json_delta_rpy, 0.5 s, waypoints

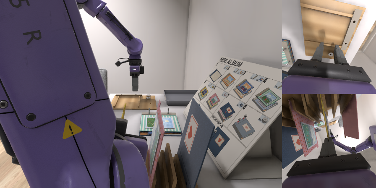R 378 -268 163, 21 92 -33, -94 28 18, 1. L 560 351 83, 0 0 -100, 29 96 0, 36. Base. Camera 342 -581 348, 25 92 -30, 97 -26 0

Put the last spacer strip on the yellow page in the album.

{"right": {"position": {"x": 0.5, "y": -0.2, "z": 0.1}, "rotation": {"roll": -0.1, "pitch": -0.2, "yaw": -0.1}, "grip": 0.00}, "left": {"position": {"x": -20.7, "y": 81.5, "z": -22.3}, "rotation": {"roll": 0.2, "pitch": 0.2, "yaw": 0.0}}}
